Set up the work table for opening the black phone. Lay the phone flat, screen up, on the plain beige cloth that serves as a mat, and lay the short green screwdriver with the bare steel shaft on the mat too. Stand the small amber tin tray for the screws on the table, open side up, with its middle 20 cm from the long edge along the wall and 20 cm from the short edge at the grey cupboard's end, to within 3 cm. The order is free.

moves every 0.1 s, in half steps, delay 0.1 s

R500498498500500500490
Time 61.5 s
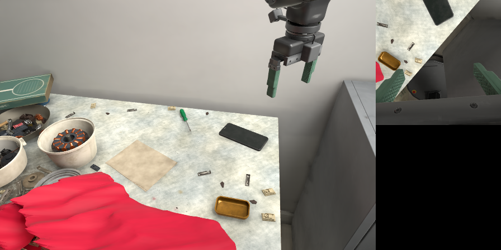C539 R556588388500600500587500550110e573488307

R498510504
R491528513500498500500
R483550527500492500500
R479568536500486500500
R476578544502482500500
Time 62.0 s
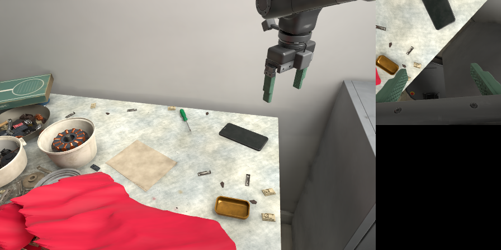C539 R554596393500600499585500553100e571491312

R474582546502480500500
R474582544502478500500
R474584544500478500500
R474584546500480502500
R474584546502480502500
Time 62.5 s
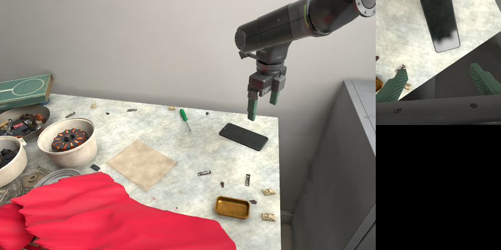C539 R547619405500600499573500568100e562504330

R474580544502480500500
R474576544502480500500
R476566540502486500500
R483548531502492500500
R490526517
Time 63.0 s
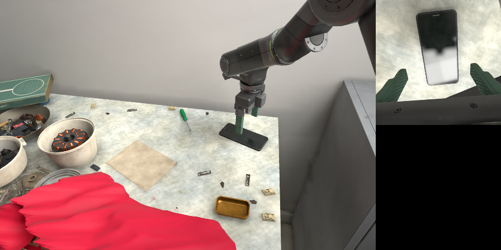C539 R540640417500600500561500579100e555521345

R495510506
hold
hold
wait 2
R502496498
hold
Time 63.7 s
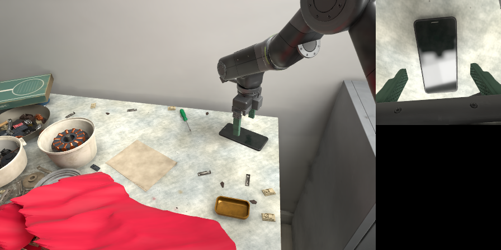C539 R539642419500600500561500580100e553525348

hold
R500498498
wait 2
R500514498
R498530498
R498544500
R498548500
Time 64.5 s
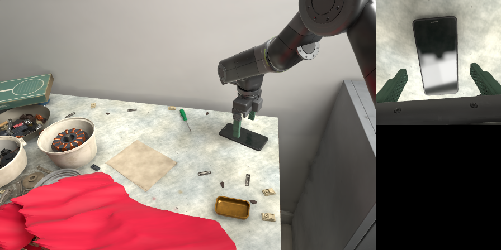C539 R539645419500600500561500580100e553526349

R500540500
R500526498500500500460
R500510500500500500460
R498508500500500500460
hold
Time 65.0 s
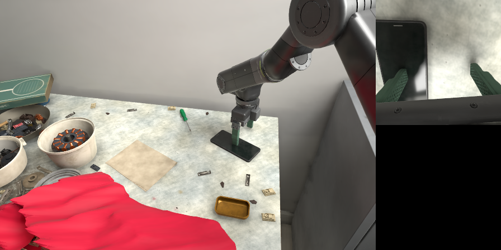C539 R539653419500600500561500580100e552532352

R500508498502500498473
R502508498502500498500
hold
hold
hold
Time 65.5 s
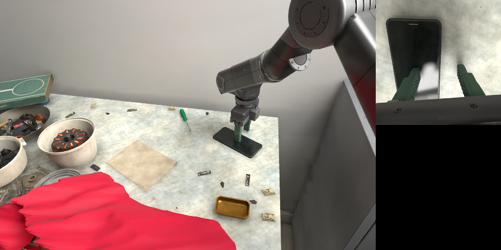C539 R538653419499600499561501580058e552532352

R502488498
R500468496502502498540
R490448483502508500540
R479444470500516500540
R475458466500516500540
R477478470500512500531
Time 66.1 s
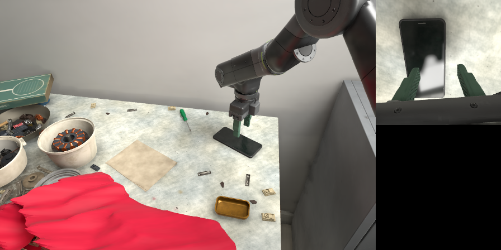C539 R535643415500600500567500575079e551524346

R486490483
hold
R500498498
hold
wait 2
R500514498
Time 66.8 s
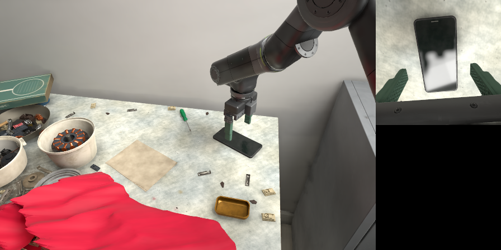C539 R533642412500600500569500572100e550522344

R500532498
R502546496
R502548496
R502538498
R502526498500500500460
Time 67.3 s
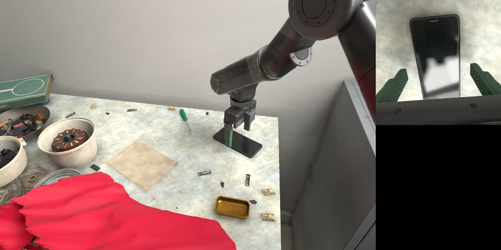C539 R533650412500600500569500572100e549527347

R500512498500500500460
R498504500500500500460
hold
R500498498502500500464
hold
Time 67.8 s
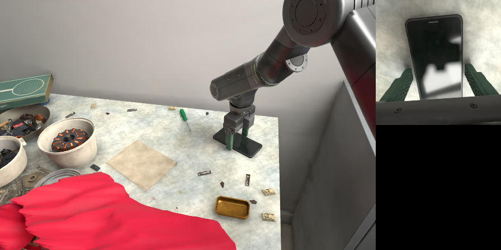C539 R533654412500600500569500572076e548529348

R500500498500500500500
hold
hold
R502486500
R500472498
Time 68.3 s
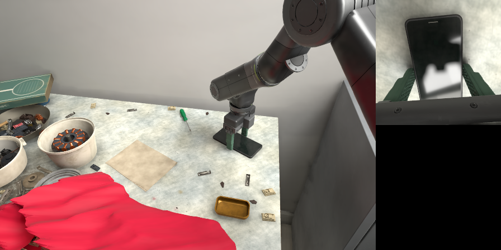C539 R533654412500600500569500572075e548529348

R496454498
R492446495
R488450495
R486464495
R490482497
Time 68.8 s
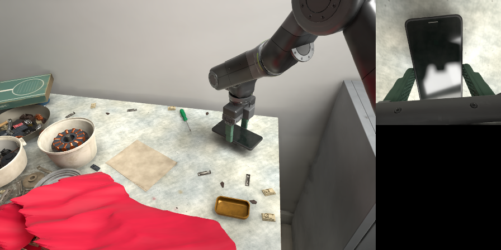C539 R531644411500600500569500572075e549523344

hold
hold
R500496498
R496496498
R477496492
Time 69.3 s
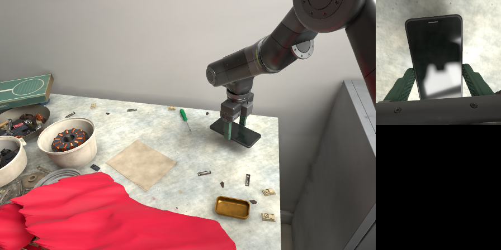C539 R530642411500600500569500572075e549522343

R453498486
R424496477500498500500
R404496471
R394496468500498500500
R394498468500496500500
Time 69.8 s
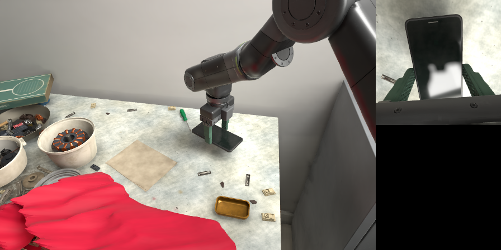C539 R512641406500600500569500573075e541524340

R392496470
R392496470500496502500
R394496468
R394496468500498500500
R394496470500498500500
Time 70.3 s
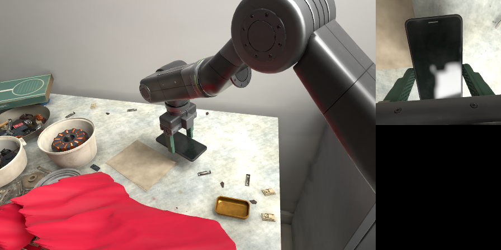C539 R483641398500600500566500575075e526530333

R394496470500496502500
R394500470502496502500
R398506470
R420532477500498500500
R447552483
